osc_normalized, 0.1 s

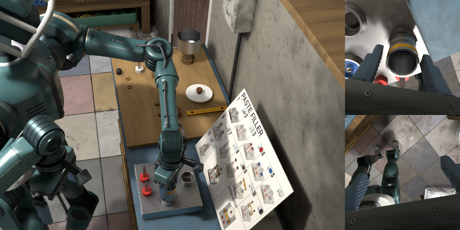R 310 -279 389, 0 0 -100, 0 -100 0, 110. L 480 18 108, -1 0 -100, -21 -98 0, 58. Base. Camera 695 -754 1227, -19 68 -71, 95 30 3

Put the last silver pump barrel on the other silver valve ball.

[0.000, 0.000, 0.000, 0.000, 0.000, 0.000, -1.00, -0.019, 0.028, 0.098, 0.000, 0.000, 0.000, -0.05, 0.000, 0.000, 0.000]
